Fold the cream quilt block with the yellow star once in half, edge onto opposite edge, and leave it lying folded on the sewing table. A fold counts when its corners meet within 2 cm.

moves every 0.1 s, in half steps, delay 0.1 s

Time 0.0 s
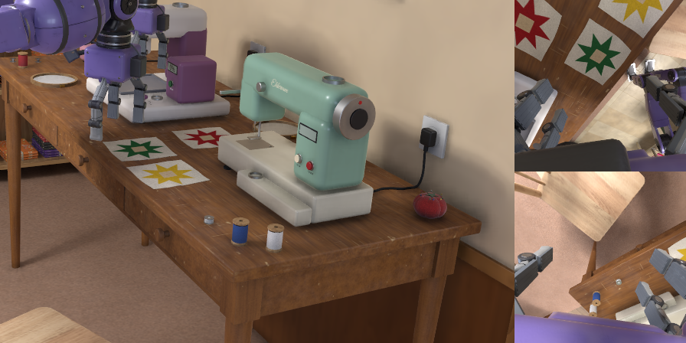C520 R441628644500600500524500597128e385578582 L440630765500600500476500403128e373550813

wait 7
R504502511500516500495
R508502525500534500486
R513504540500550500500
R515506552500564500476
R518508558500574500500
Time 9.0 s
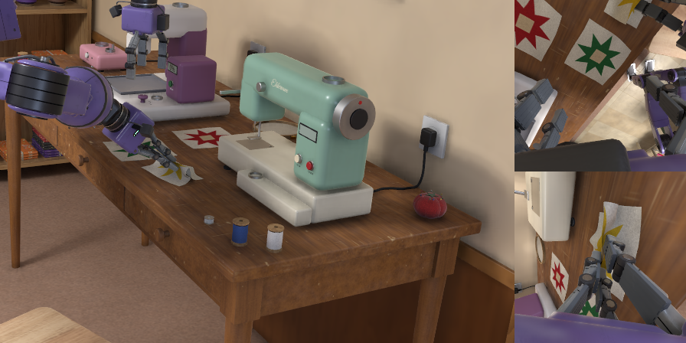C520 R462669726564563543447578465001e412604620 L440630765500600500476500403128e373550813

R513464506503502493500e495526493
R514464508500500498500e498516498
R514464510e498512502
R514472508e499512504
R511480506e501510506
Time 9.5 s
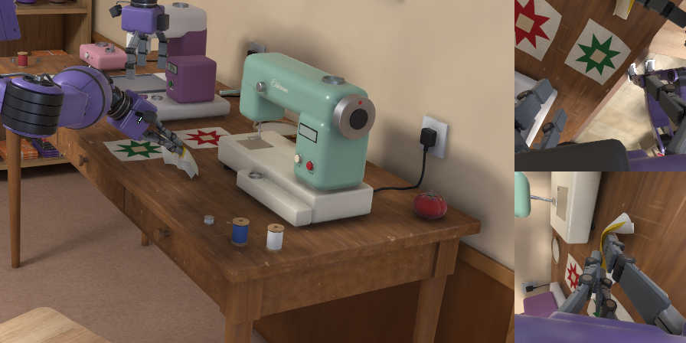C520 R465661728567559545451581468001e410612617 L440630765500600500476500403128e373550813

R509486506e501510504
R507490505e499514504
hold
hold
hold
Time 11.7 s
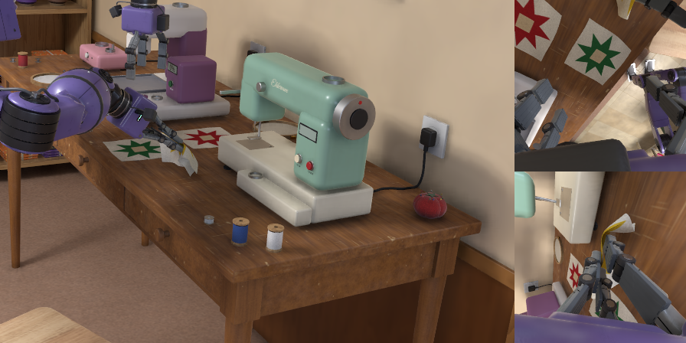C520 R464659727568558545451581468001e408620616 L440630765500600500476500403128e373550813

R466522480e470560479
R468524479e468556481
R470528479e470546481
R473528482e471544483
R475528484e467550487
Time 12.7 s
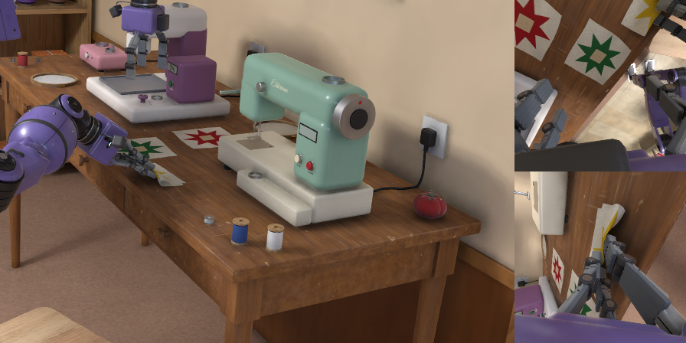C520 R450673718568558545452582468001e394644607 L440630765500600500476500403128e373550813

R502490502
R502490502
hold
hold
hold
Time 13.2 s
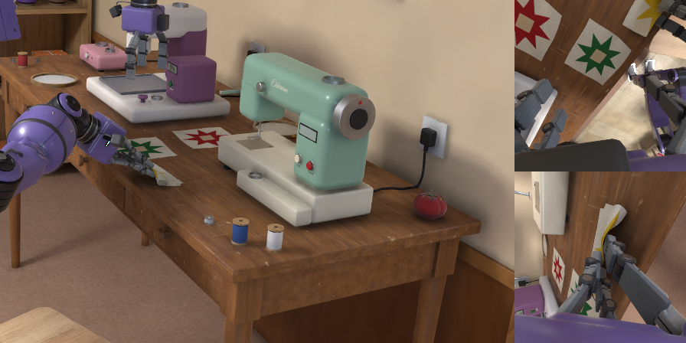C520 R449672717568558545452582468001e394644606 L440630765500600500476500403128e373550813

hold
hold
hold
R500498500500500500505
R498496498500500500510
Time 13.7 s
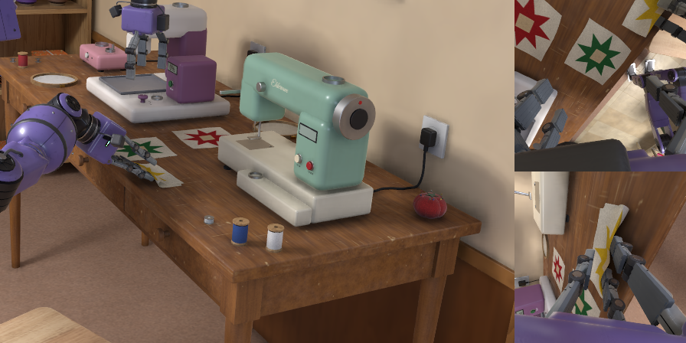C520 R449672717568558545452582468020e394644607 L440630765500600500476500403128e373550813

R493496495
R489496494
R484498491498500502500
R481500487495500507505
R481496487490500514500e518468497
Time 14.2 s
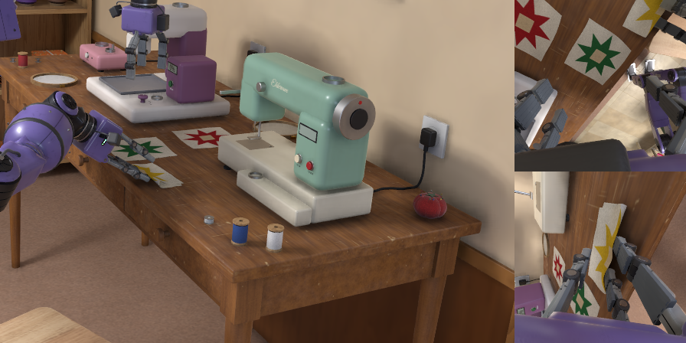C520 R447671716568558545451581468030e393643605 L440630765500600500476500403128e373550813

R484488489487500520510
R486474490484500525500
R488462492482500527517
R493446497482500527500
R500436502482500527522e545422537
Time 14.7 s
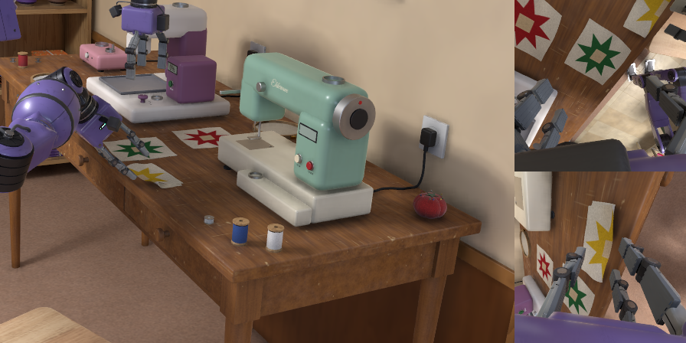C520 R443665713555575537437566459053e400631607 L440630765500600500476500403128e373550813

R507430505481500528500e544418543
R512428508482500527523e541418550
R514434512484500525500e534430553
R516442511484500523518
R516456511487500519500
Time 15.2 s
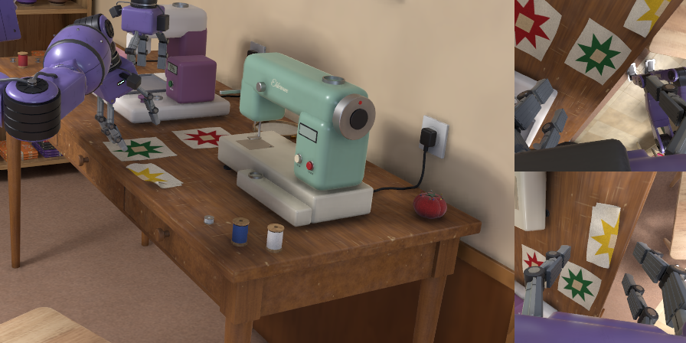C520 R444647714534591523424541450090e411611619 L440630765500600500476500403128e373550813

R514474508492500512500
R507488505497500505500
hold
hold
hold
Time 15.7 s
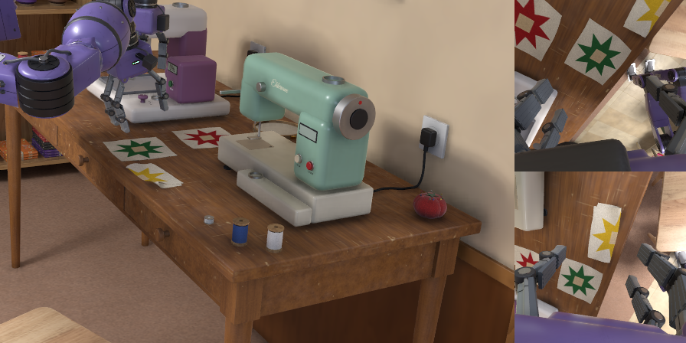C520 R447641716524596516420529447100e414604627 L440630765500600500476500403128e373550813

hold
hold
hold
hold
hold
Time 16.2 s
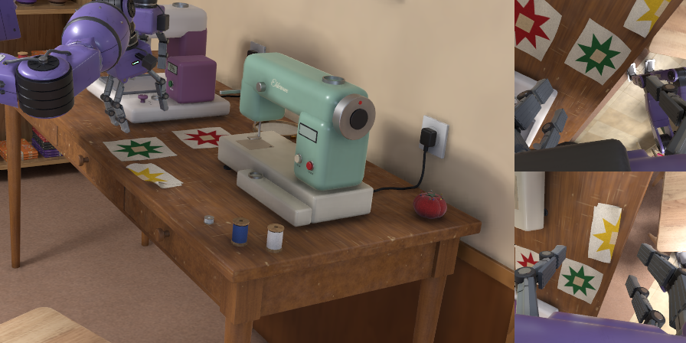C520 R447641716525596516420529447100e414604626 L440630765500600500476500403128e373550813

hold
hold
hold
hold
hold
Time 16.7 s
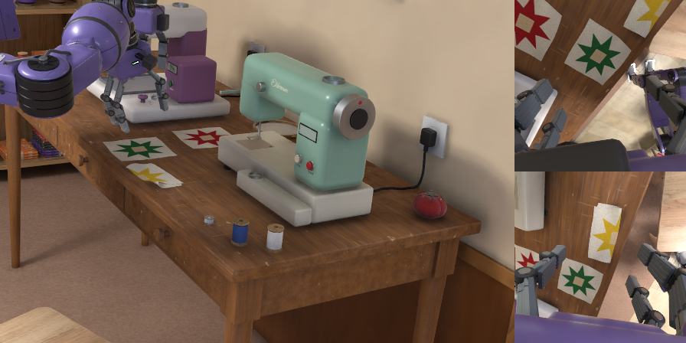C520 R447641716525596516420529447100e414604626 L440630765500600500476500403128e373550813

done
